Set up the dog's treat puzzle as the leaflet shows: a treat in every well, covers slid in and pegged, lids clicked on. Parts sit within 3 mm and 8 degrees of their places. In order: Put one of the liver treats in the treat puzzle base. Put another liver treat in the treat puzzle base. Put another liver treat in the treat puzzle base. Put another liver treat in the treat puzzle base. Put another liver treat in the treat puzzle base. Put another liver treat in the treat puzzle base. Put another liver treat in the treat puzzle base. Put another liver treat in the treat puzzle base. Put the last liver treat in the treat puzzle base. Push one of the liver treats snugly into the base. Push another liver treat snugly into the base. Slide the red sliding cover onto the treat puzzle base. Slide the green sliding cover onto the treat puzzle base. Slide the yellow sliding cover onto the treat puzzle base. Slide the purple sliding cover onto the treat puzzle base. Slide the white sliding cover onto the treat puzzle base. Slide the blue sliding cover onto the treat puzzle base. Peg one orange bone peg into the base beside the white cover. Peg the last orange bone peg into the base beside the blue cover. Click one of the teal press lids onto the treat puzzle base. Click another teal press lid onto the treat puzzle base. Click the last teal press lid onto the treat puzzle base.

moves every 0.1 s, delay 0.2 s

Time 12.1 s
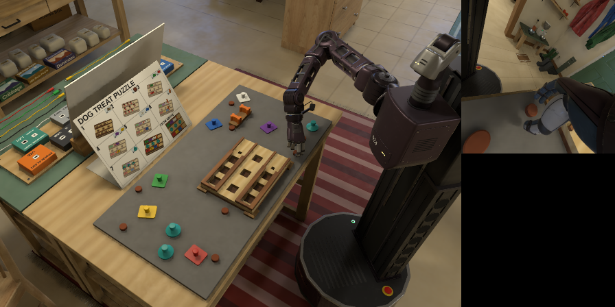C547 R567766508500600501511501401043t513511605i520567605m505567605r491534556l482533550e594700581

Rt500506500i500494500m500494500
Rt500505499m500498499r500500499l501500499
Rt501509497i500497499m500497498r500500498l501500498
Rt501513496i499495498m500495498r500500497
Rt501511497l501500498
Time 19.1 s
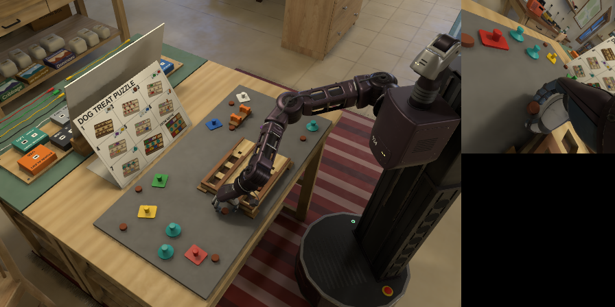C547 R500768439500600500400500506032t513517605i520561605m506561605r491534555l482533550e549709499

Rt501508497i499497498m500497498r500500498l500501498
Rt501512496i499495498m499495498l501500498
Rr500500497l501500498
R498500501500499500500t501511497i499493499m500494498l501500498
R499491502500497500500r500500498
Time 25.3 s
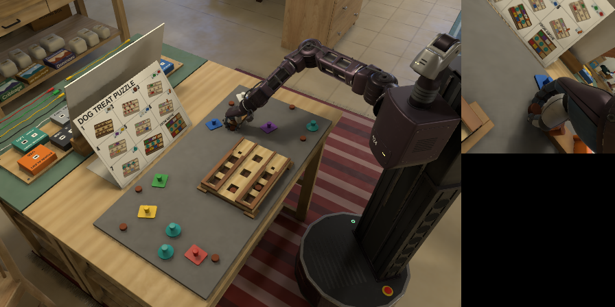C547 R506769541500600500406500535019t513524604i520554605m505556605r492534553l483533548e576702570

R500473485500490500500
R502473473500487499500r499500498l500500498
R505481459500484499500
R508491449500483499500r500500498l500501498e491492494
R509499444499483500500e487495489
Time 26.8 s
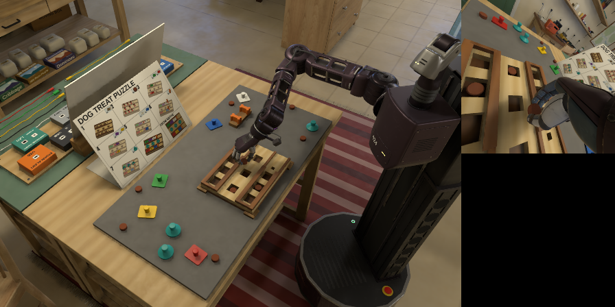C547 R517757482500600500405500469019t513523604i520554605m505556605r491536547l482535543e560698552

R498508500
R498504501499500500500
hold
hold
hold
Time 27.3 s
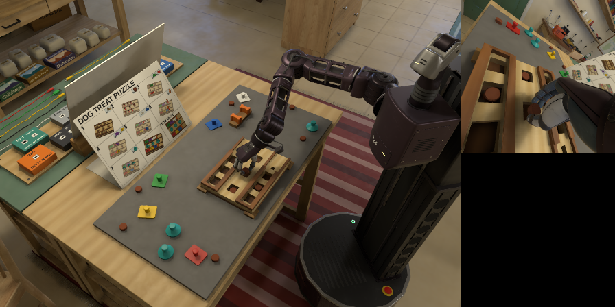C547 R518761477500600500407500463019t513523604i520554605m505556605r491536547l482535543e558700549

R498504500
R498506499t499506499i500499500m500496499
R498506499t500502500m500499500
Rt500499500i500501500m500501500
R498503501t500497500i500503500m500503500
R498502501t500500499i500501500m500500499
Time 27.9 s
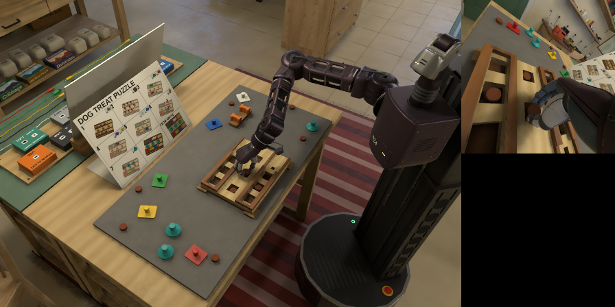C547 R518762477500600500407500463020t512523605i520554605m505556605r491536547l482535543e558701548

R501496503500497500500t500499500i500502500m500501500
R505490507500494500500t500491500i500509500m500509500r500498502l500499501
R516489517500489500500t500490500i500510500r500499505l500498504
R525492526500485500500r500499504l500499503
R533496532500481499500
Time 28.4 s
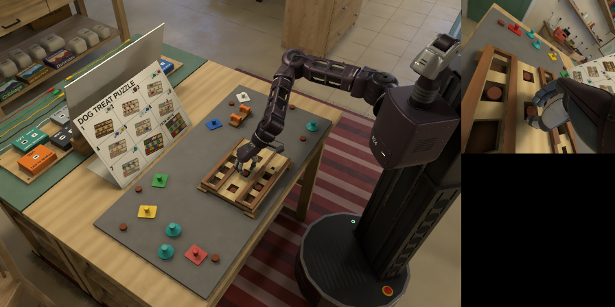C547 R519760478500600500408500460027t512519604i520559605m505560605r491535547l482535543e559699550

R536498534500480499500m500501500r500500502l501499503
R537501533500480499500
R537501533500480499500i500501500
R538502534500480499500r500500502l500500501
R538502535500480499500l500500501
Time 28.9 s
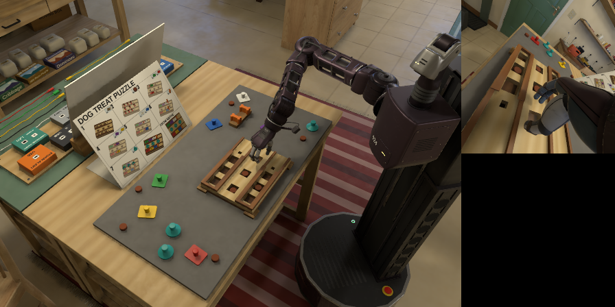C547 R534757492499600500424499435042t512512604i520566605m506567605r491534552l482533548e573697568

R537503534500479499500r500500502
R537503534500479499500
R537503534500479499500
R537503534501480499500
R537503534501480499500e558511511
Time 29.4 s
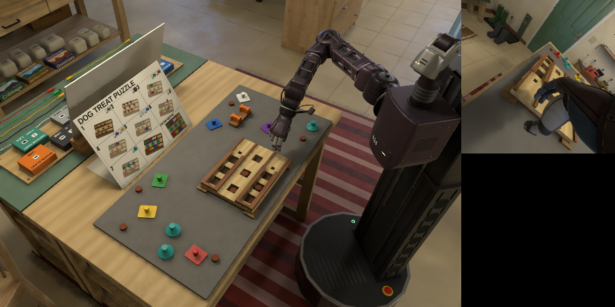C547 R553757507499600500449499414043t512511604i520567605m506567605r491534555l482532550e596699582

R536503533500480499500e559513508
R534507531500480499500
R530513528500482499500
R519518520500486498500
R509519511500490498500
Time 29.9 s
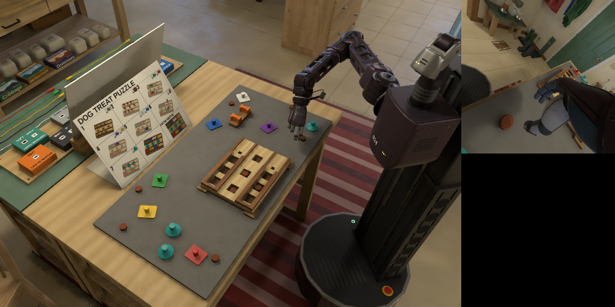C547 R571758523499600500480500402043t512511604i520567605m506567605r491534555l482532550e621703587

R502515505
hold
hold
hold
R498502501500500500500
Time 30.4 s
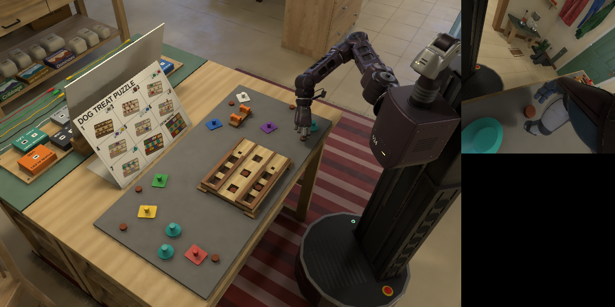C547 R577764528500600500494500400043t512511604i520567605m506567605r491534555l482532550e624704587

R498502501
R498504501
R498508501
R498512501
R498514501
R498513502t500512500i500489500m500488500
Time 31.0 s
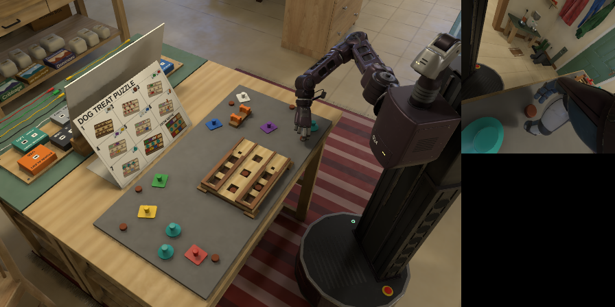C547 R577765528500600500494500400043t512511604i520567605m506567605r491534555l482532550e624704587

R498509502
Rt500511500i499489500m500488500
R498503501t500508500i499496500
Rt500498500i500496500m500500499
Rt501502499i500499500m500498499
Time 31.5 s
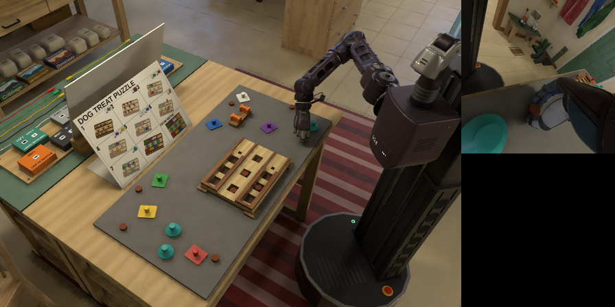C547 R576769528500600500494500400021t512522605i520556605m506555606r491534555l482532550e622703587

Rt501508497i500497499m499495498r500500499l500501499
Rt501514496i499496499m499493498r500500498l501500498
R498496501500501500500l501501498
R497485500500503500500i499494499m500493498r500500498l501501498
R490476493500506500500i499494498r500500498l501500498
